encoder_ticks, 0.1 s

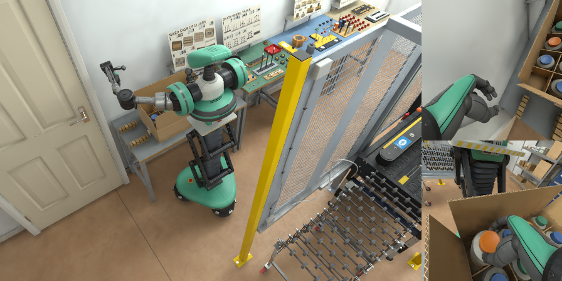R joints 68 37 -93 96 106 -85 -71, 296 -107 200, -20 -31 -93, -70 71 -9, 48, tips 15 16 124, 24 78 125, 6 80 125, -10 43 56, -22 41 51. L joints 89 58 -82 67 94 -74 -22, 560 391 383, -23 13 -97, -84 48 26, 17, tips 15 -31 124, 24 -62 125, 6 -63 125, -10 -40 66, -21 -39 59. Torso joints 382. Base. Camera -1116 808 1765, 51 -37 -78, -58 -81 1
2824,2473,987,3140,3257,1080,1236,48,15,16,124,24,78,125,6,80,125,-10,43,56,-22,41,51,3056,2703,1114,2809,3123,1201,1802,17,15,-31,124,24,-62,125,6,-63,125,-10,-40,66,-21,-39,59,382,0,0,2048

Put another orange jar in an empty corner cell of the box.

2784,2444,964,3077,3229,1117,1191,33,16,39,120,23,65,123,6,69,123,-11,42,56,-21,41,52,3056,2703,1114,2809,3123,1200,1802,17,15,-31,124,24,-62,125,7,-63,125,-10,-40,66,-21,-40,59,382,0,0,2048
